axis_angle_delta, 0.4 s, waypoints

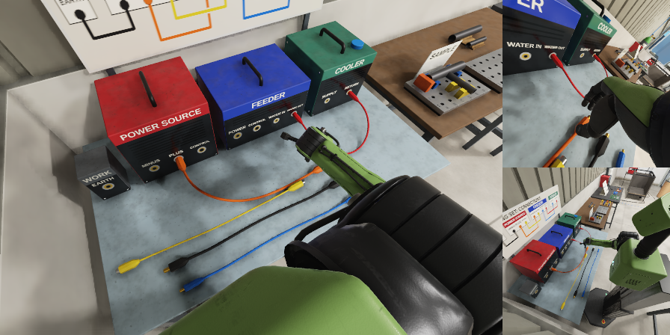R 400 -484 110, 2 -4 -100, 33 -94 5, 39, tips 15 19 125, 24 73 125, 7 74 125, -10 40 66. Base. Head -33 58. Camera 108 -38 800, 44 -29 -85, -55 -84 0

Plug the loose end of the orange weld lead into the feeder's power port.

position: -0.4 -0.7 -0.9; rotation: -0.26 0.21 0.94 25.1; thumb: -0.1 0.0 0.0; index: 0.0 0.1 0.0; ring: 0.0 0.0 0.0
base: 0.0 0.0 0.0
